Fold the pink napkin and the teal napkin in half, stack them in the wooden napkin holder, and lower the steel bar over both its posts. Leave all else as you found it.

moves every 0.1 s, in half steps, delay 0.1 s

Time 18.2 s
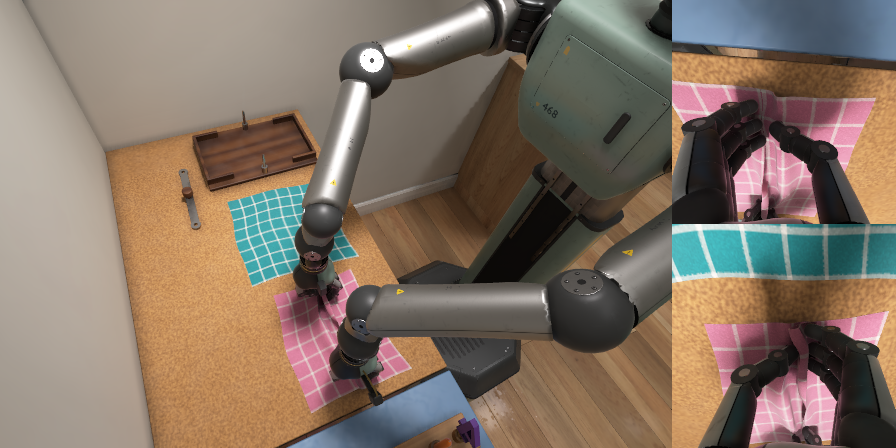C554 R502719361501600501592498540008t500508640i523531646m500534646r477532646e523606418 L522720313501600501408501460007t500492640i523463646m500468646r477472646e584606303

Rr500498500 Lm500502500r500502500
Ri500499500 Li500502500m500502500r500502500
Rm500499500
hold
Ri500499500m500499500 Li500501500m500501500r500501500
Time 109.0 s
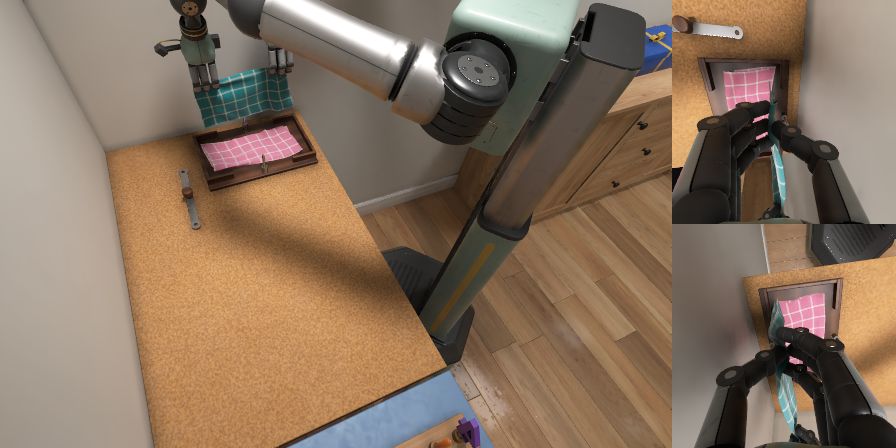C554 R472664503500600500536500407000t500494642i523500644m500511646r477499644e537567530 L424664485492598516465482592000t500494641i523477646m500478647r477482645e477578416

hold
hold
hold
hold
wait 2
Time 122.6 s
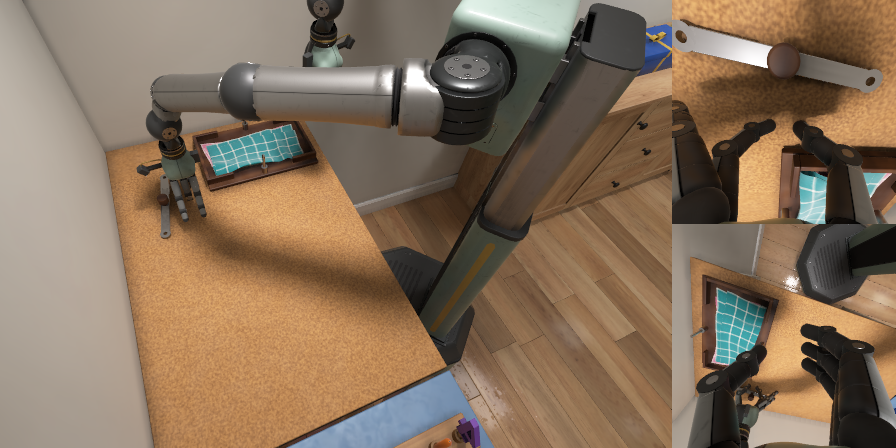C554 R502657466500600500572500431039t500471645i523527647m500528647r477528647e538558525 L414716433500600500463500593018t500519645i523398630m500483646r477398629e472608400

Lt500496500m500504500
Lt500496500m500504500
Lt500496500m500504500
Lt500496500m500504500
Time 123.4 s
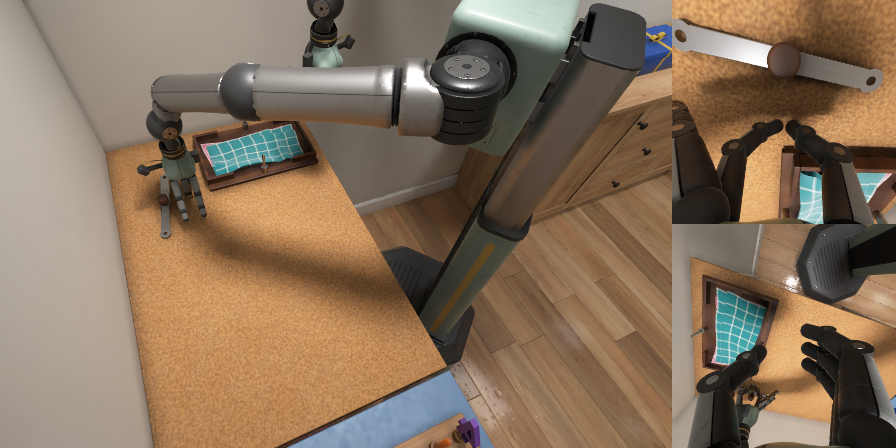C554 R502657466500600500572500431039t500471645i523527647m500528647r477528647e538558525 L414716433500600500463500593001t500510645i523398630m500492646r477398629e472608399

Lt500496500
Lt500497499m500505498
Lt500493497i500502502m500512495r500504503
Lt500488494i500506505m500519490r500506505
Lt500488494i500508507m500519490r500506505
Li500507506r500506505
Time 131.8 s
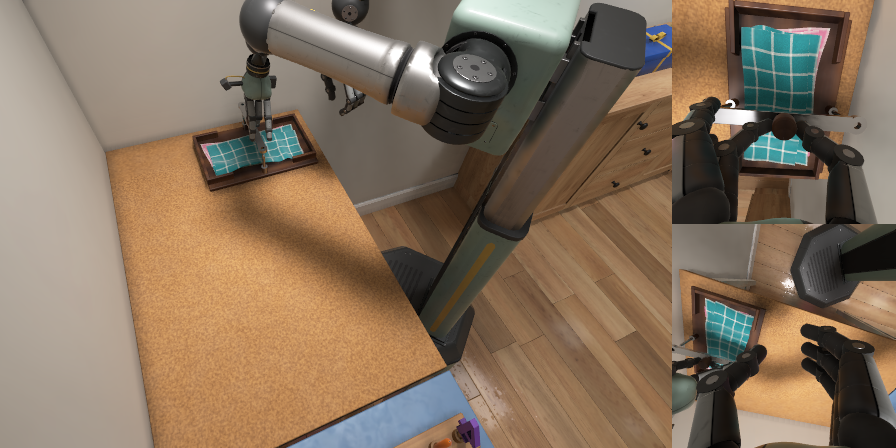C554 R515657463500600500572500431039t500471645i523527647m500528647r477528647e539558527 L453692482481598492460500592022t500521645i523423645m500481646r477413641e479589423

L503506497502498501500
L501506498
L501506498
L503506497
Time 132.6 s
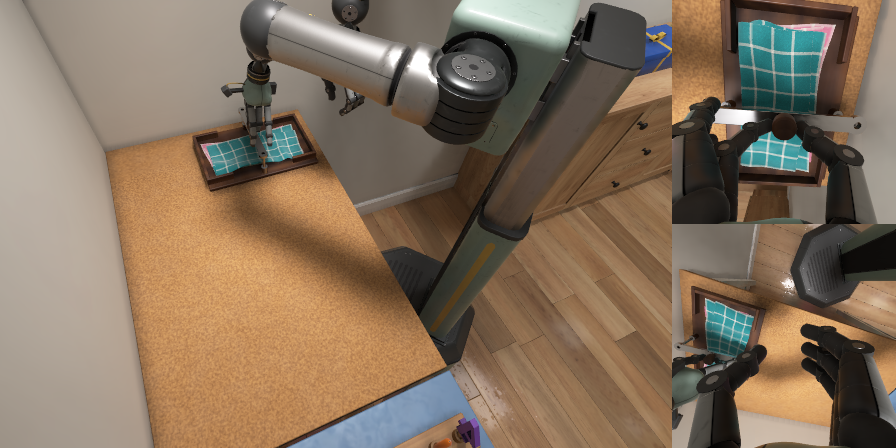C554 R515657463500600500572500431039t500471645i523527647m500528647r477528647e539558527 L453696481481598492459499591022t500521645i523423645m500481646r477413641e479592423

L504508498
L503506500
L503506500
L501508498
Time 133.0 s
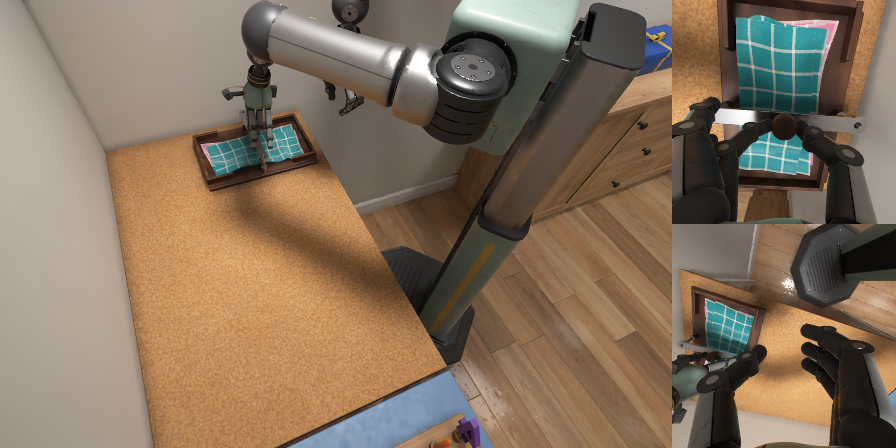C554 R515657463500600500572500431039t500471645i523527647m500528647r477528647e539558527 L454699481481598492459499591022t500521645i523423645m500481646r477413641e480594423

L501508498
L503508500
L503508500
L503508497
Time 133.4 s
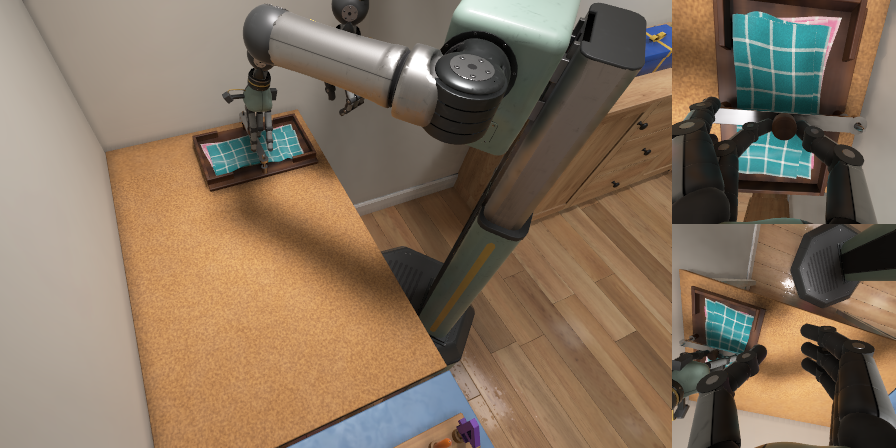C554 R515657463500600500572500431039t500471645i523527647m500528647r477528647e539558527 L453701482481598492459499591022t500521645i523423645m500481646r477413641e480595424

L501508498
L501508498
L503508500
L503508497
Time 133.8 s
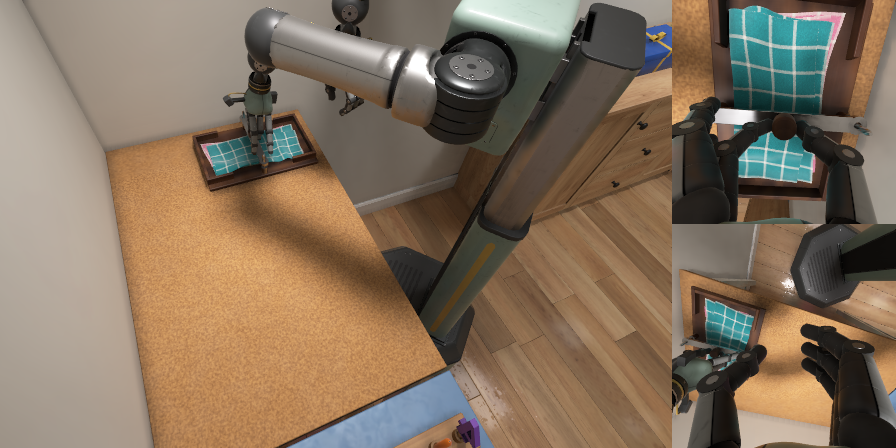C554 R515657463500600500572500431039t500471645i523527647m500528647r477528647e539558527 L453704482481598492459499591022t500521645i523423645m500481646r477413641e480597424

L503508497
L503506497
L503506500
L503508500
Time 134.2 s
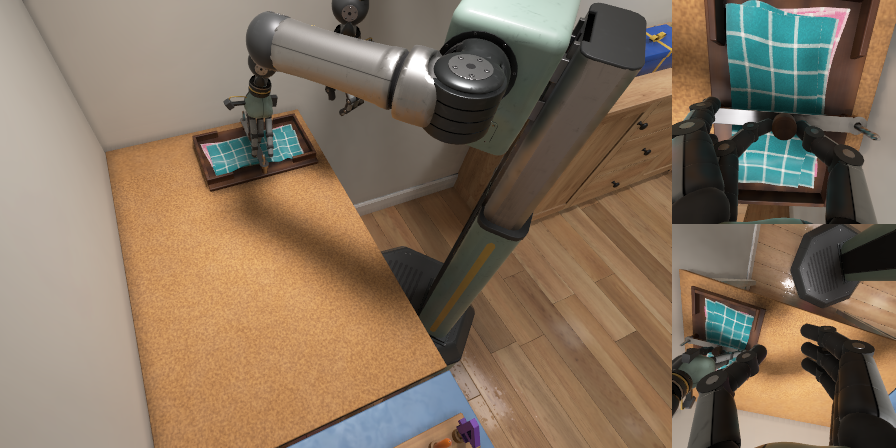C554 R515657463500600500572500431039t500471645i523527647m500528647r477528647e539558527 L453706481481598492459499591022t500521645i523423645m500481646r477413641e481599425

L503508500
L503496500
Lm500519493
L501496498
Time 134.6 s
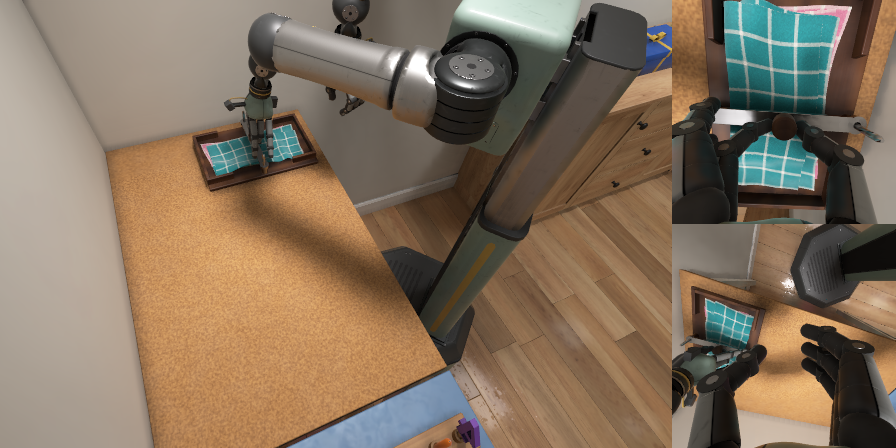C554 R515656463500600500572500431039t500471645i523527647m500528647r477528647e539558527 L454707482481598492459499591022t500521644i523423645m500481646r477413641e481599425

hold
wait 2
L501498498t500491497m500514495
Lt500497499m500504499r500499500
Lt500501500m500499500
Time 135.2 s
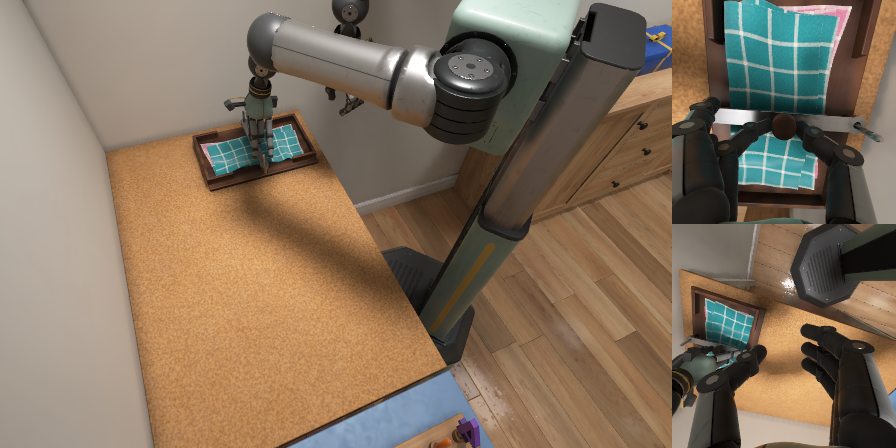C554 R515657463500600500572500431039t500471645i523527647m500528647r477528647e539558527 L453707482481598492459499591022t500520644i523423645m500481646r477413641e481599425

hold
Lt500501500
Lt500501500m500499500r500501501
Lt500504500i500498499m500497500r500501501
Lt500508500i500490495m500492500r500494496
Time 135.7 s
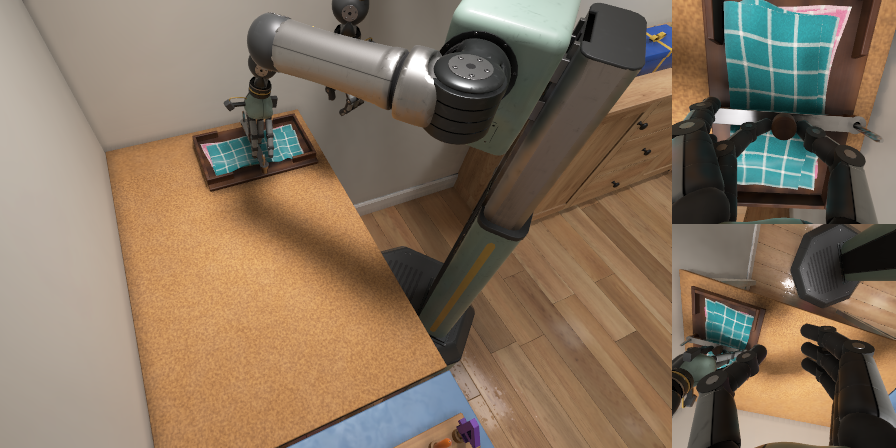C554 R515657463500600500572500431039t500471645i523527647m500528647r477528647e539558527 L453707482481598492459499591026t500522645i523423645m500479647r477412641e481599425

Lt500510500i500486493m500490500r500490492
Li500483490m500493500
Li500488492r500495496
Lt500502500i500489492r500495496
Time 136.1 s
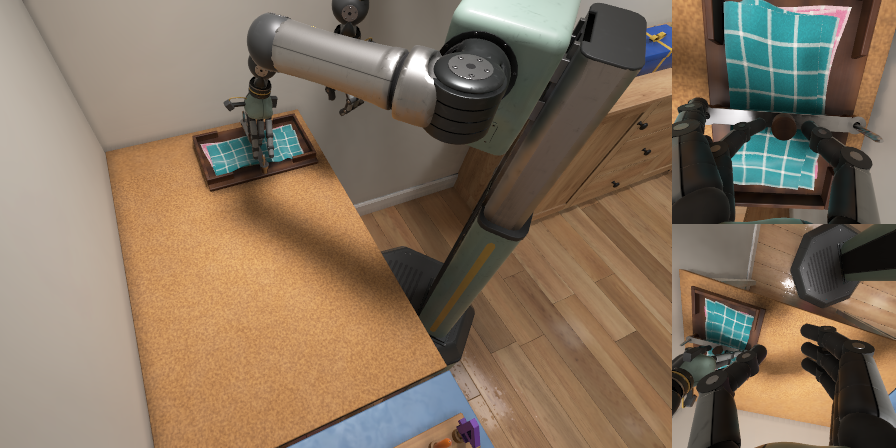C554 R515657463500600500572500431039t500471645i523527647m500528647r477528647e539558527 L453707482481598492459499591043t500531645i523410638m500470647r477408638e481599425

L503492500t500502500i500492494m500499500r500489491
L504472498m500498500
L503448497i500498498r500492493
L501430498t500503500m500497500
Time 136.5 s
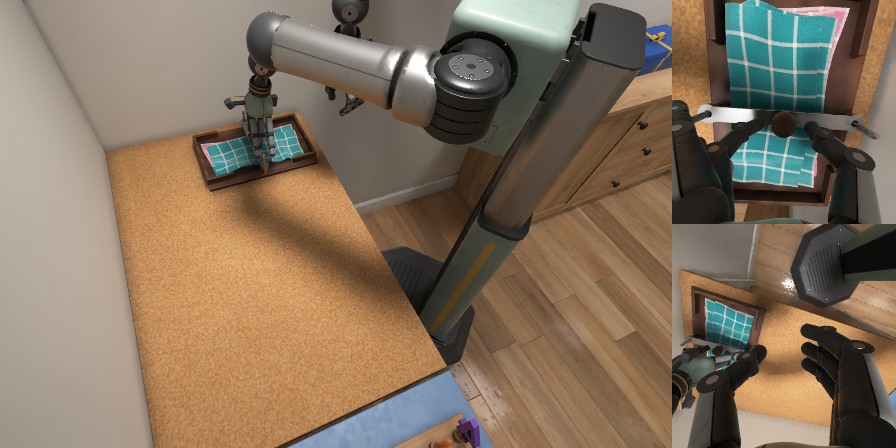C554 R515657463500600500572500431039t500471645i523527647m500528647r477528647e539558527 L453706482481598492459499591046t500533645i523399630m500469647r477403634e480598424

L503420500t500502500m500498500
L503416500t500505500m500496500e500446497
L501418498t500502500m500498500e504438501
L501428498t500504500m500496500e506444499
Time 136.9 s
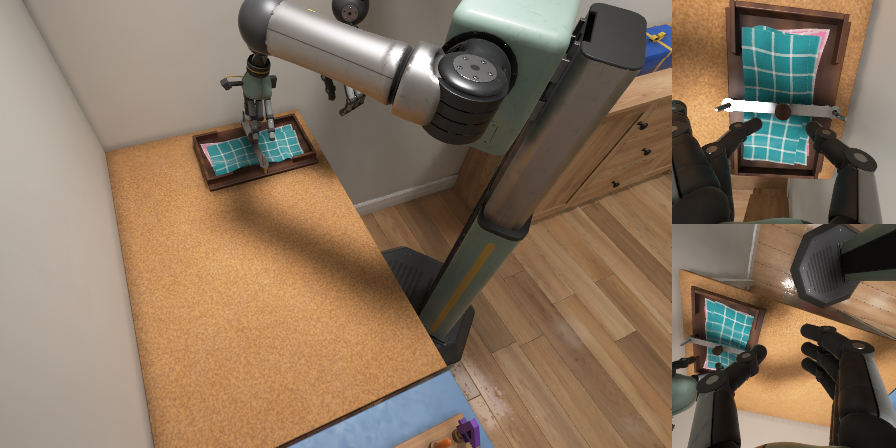C554 R515657463500600500572500431039t500471645i523527647m500528647r477528647e539558527 L454689482481598492459499591051t500535645i523398629m500466647r477398629e479587422

L503446497t500503500e507458504
L503470497
hold
hold
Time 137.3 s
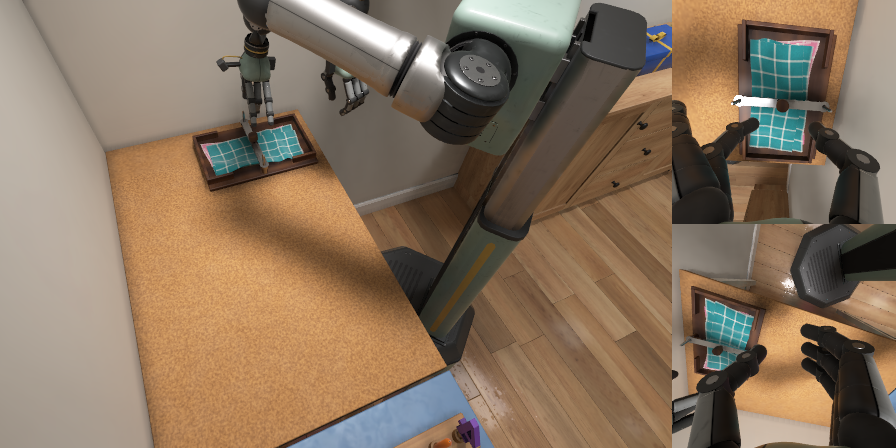C554 R515657463500600500572500431039t500471645i523527647m500528647r477528647e539558527 L454677482481598492459499591058t500539645i523398629m500463647r477397629e480577421

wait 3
L501498498
hold
L501500498
hold
hold
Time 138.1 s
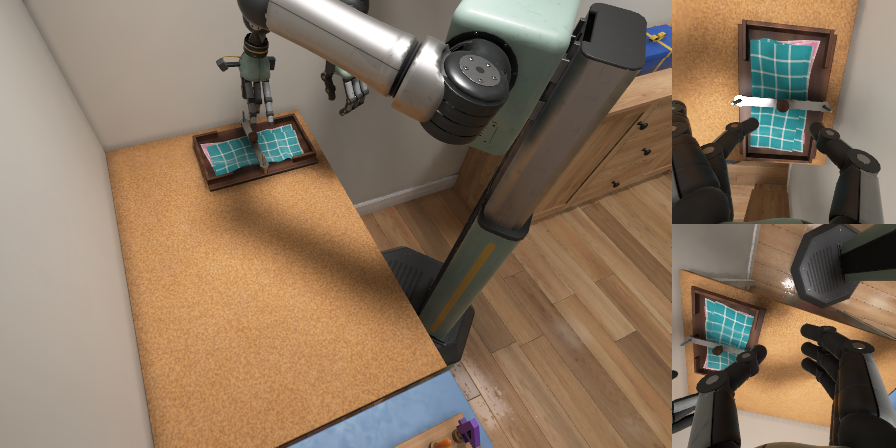C554 R515657463500600500572500431039t500471645i523527647m500528647r477528647e539558527 L453677482481598492459499591059t500539645i523398629m500463647r477397629e480577421

hold
hold
hold
hold
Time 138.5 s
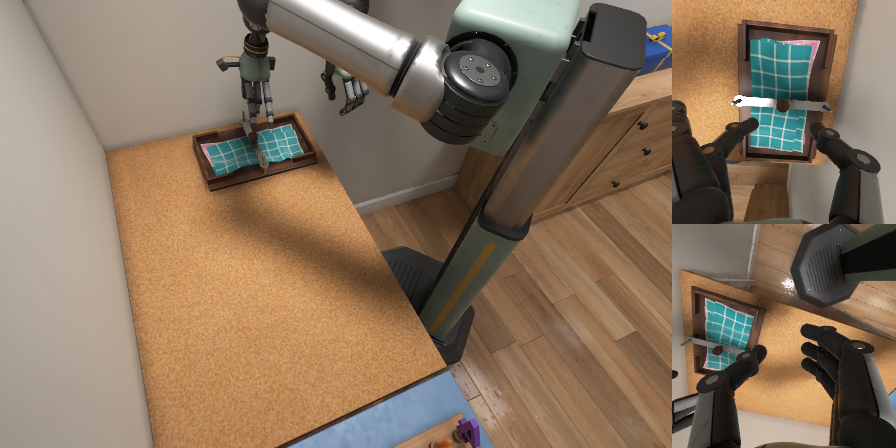C554 R515657463500600500572500431039t500471645i523527647m500528647r477528647e539558527 L453677482481598492459499591059t500539645i523398629m500463647r477397629e480577421

L501498498
hold
hold
hold
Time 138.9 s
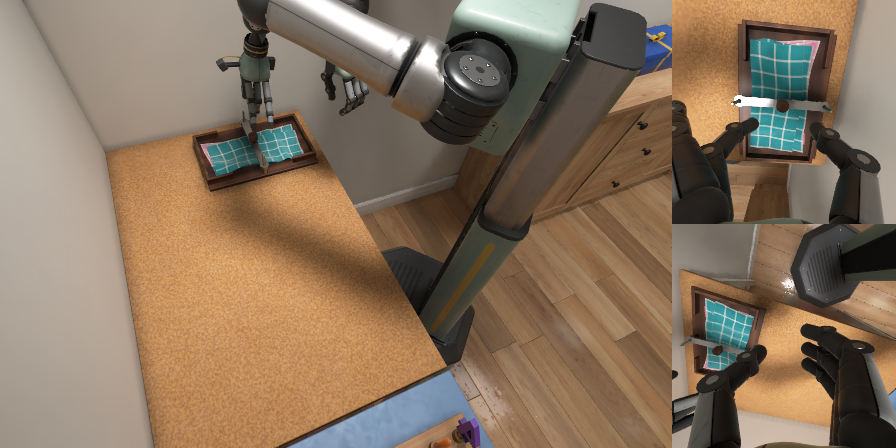C554 R515657463500600500572500431039t500471645i523527647m500528647r477528647e539558527 L453677482481598492459499591059t500539645i523398629m500463647r477397629e480577421

done
